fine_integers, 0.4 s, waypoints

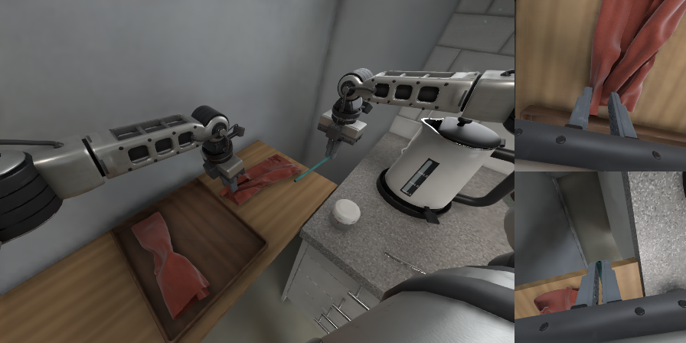R 455 -416 66, 0 0 -100, -93 -36 0, 6. L 479 -93 34, 5 -11 -99, -92 -40 0, 24. Base. Head -22 45. Camera 115 -31 447, 66 -27 -71, -37 -93 0
45480,-41594,6617,25932,-17720,-3,640,47943,-9281,3352,25716,-16801,1554,2396,0,0,0,-3844,7847

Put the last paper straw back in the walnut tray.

45482,-41593,6624,25932,-17722,-2,470,47948,-9238,3541,25720,-16811,1568,2396,6,0,0,-3832,7847
